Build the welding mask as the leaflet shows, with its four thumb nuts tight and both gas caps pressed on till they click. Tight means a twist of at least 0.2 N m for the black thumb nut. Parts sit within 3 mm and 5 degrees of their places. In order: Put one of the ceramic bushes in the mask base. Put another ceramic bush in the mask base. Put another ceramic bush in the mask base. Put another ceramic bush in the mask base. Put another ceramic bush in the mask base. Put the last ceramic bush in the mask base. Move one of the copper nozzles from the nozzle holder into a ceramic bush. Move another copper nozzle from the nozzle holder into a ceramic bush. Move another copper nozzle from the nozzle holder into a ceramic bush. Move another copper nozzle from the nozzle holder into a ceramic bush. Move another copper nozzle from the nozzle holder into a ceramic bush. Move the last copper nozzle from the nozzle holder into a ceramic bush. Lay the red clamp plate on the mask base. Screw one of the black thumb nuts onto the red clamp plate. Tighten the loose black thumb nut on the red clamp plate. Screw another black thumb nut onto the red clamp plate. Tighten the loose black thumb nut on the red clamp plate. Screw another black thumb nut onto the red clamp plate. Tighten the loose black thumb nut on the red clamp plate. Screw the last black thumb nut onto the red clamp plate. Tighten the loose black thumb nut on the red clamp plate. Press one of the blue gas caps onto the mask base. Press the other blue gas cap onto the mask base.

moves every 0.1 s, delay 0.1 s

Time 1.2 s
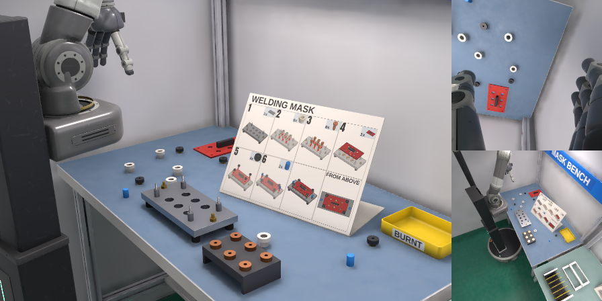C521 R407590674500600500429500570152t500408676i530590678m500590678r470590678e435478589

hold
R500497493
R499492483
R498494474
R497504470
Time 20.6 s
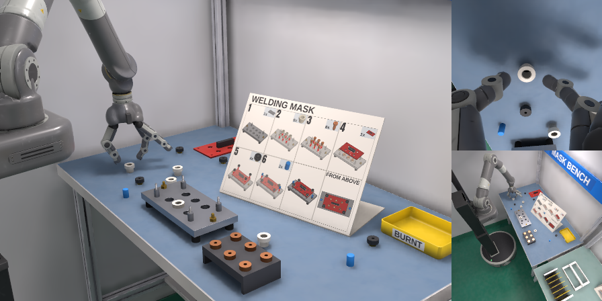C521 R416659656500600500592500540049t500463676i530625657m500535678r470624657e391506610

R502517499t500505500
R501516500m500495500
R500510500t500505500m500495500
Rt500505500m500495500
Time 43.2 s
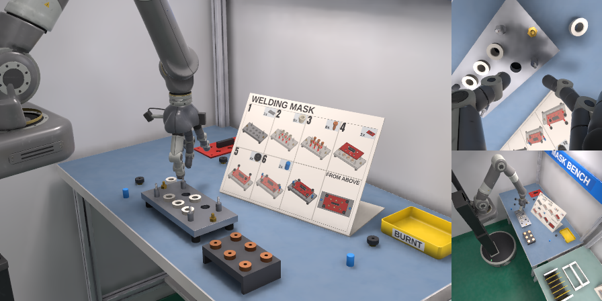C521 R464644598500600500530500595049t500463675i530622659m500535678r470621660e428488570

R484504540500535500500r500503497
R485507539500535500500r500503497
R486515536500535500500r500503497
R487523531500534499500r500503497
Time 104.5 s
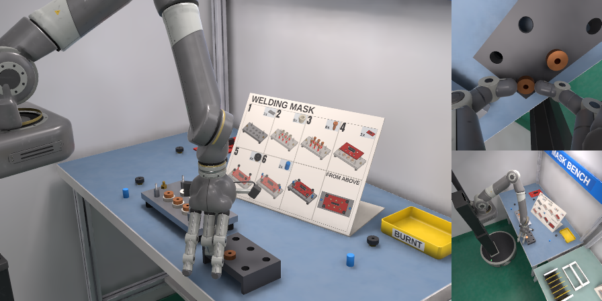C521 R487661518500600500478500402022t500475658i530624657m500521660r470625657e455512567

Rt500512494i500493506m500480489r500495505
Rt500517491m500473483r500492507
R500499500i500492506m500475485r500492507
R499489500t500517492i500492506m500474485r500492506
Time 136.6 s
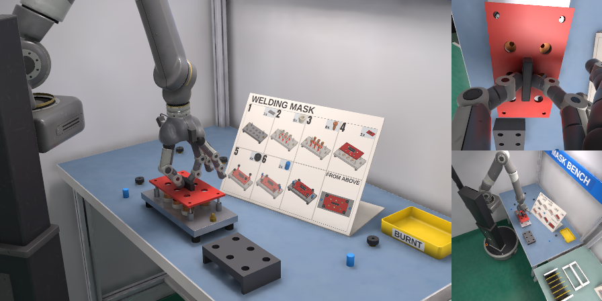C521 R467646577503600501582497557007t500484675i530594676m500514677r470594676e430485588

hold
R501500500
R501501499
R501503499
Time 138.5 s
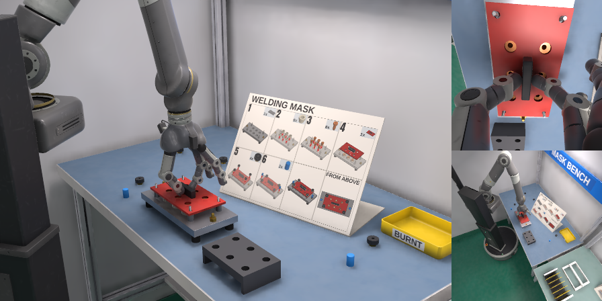C521 R467650577502600501582497557014t500480675i530594676m500518678r470594676e435488587

R499492500i500518490m500514500r500520489
R500495500t500491500i500516490m500509500r500516489
R500498500i500513490r500512491
Rt500498500i500511492r500509492
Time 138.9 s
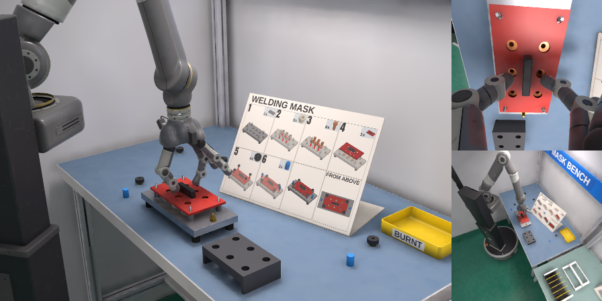C521 R467647576503600501582497557042t500467676i530615665m500532678r470616664e432486588

Ri500507494r500507494
R500499501
R500489507r500505496
R499481517i500501499
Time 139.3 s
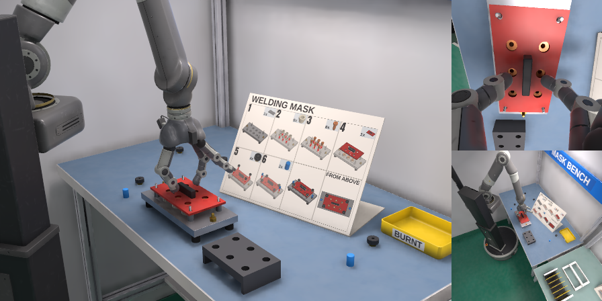C521 R467647577502600501582497557043t500466676i530624658m500532678r470621660e432486588

R497485533
R497493547r500501499e479500533
R498498554e481504536
R496500555e483506534
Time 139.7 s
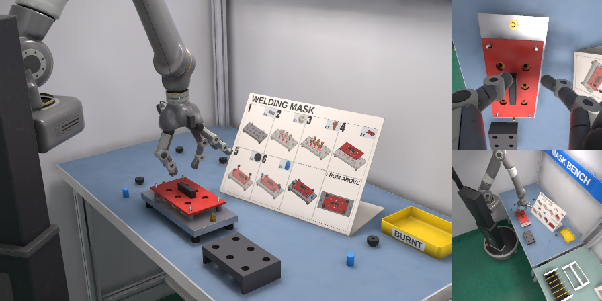C521 R466641593503600501582497557043t500466676i530624657m500532678r470625657e421483598

R496500554e483507532
R496500554500500501500
R497500555
R497500555
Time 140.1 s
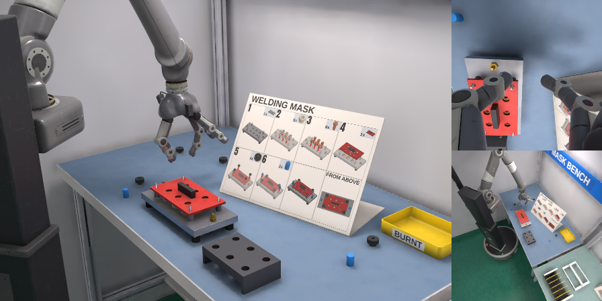C521 R463641617502600500582498557043t500466676i530624657m500532678r470625657e413486612

R496500554
R496500554
R497500554
R497500554
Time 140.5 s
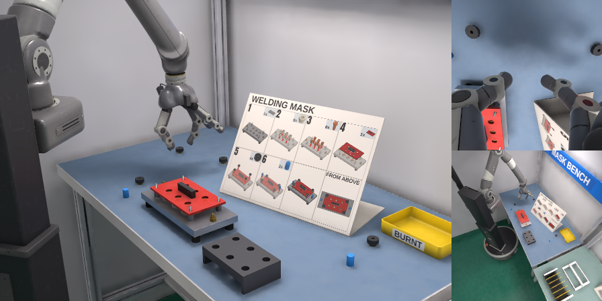C521 R460641641502600500582499557043t500466676i530624657m500532678r470625657e404491624

R496500554
R496500554501500501500
R497501554e489520523
R497502554
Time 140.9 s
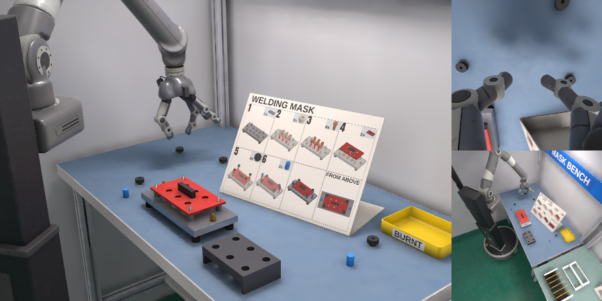C521 R457641665501600500582499557043t500466676i530624657m500532678r470625657e398498634

R496507554500499500500
R497514551
R498526544
R498534535501500500500
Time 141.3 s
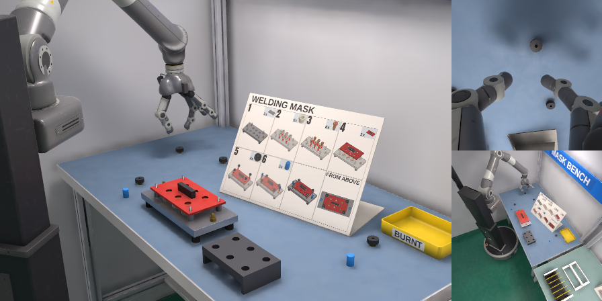C521 R455646688500600499582500557043t500466676i530624657m500532678r470625657e394510644

R498536520
R500531508
R501518501
hold
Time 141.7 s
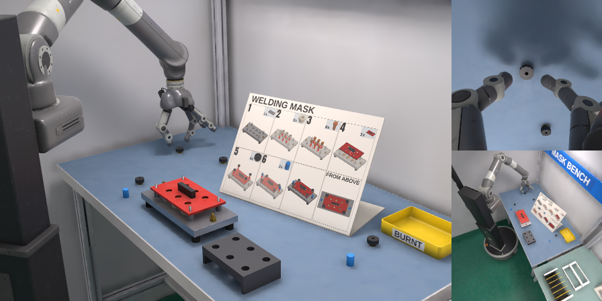C521 R454660696500600499582501557043t500466676i530624657m500532678r470625657e396523652

hold
hold
R500508499t500504500m500496500
R500516499t500505500m500495500
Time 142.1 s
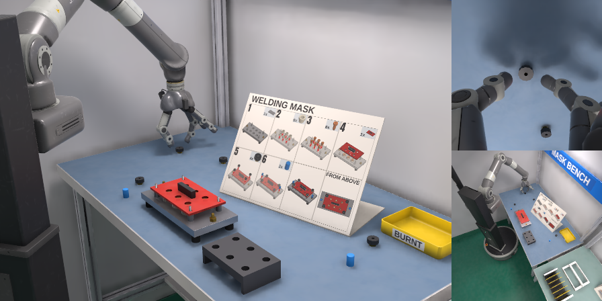C521 R454661696500600500582500557043t500466676i530624657m500532678r470625657e397524652

R500516500t500505500m500495500
R500510500t500505500m500495500
R500505499t500505500m500495500
Rt500505500m500495500
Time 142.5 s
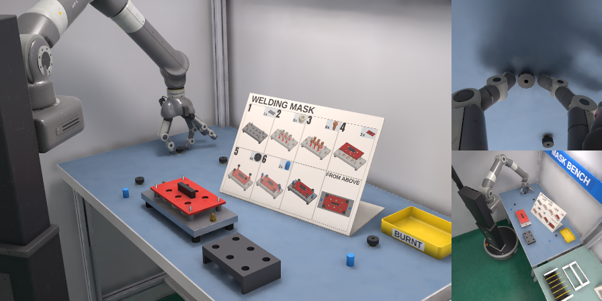C521 R454667696500600500582500557032t500471676i530624657m500526678r470625657e398528653

R500500500t500505500m500495500
Rt500505500m500495500
Rt500505500m500495500
Rt500505498i500499501m500492497r500499501
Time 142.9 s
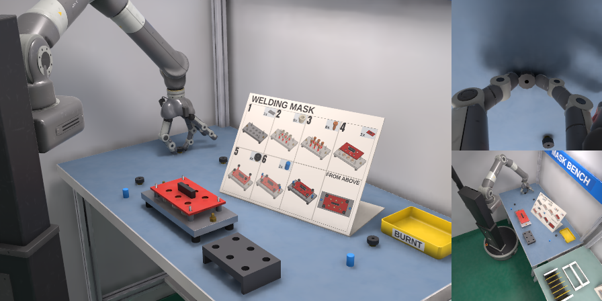C521 R454667696500600500582500557023t500476676i530624657m500522679r470625657e398528653

Rt500515494i500495505m500475489r500495504
Rt500525488i500493506m500461479r500493506
R500497500t500528487i500493506m500459477r500493506
R500485500500499500500t500528487i500492506m500458477r500492506
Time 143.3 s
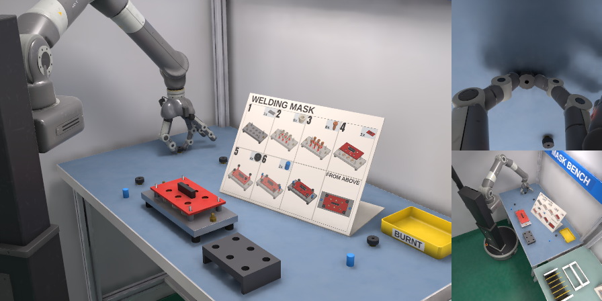C521 R454667696500600500582500557019t500478675i530619662m500520677r470620661e398528653

R500471499500498500500i500492506r500492506
R501459496500497500500i500492506r500492506e491473489
R501453491500496500500i500492505r500492505e490467485
R501457479500495500500i500492505r500492505e494464480
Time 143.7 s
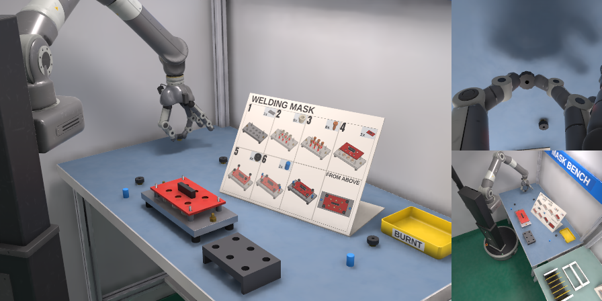C521 R454653695501600501580499560018t500478675i530611668m500520677r470611668e396520650

R503465464500495500500r500493504e498463476
R504477454500495501500i500493504r500493504e502468475
R504486449500495501500e506472476
R504494447499496500500r500495503e509476476
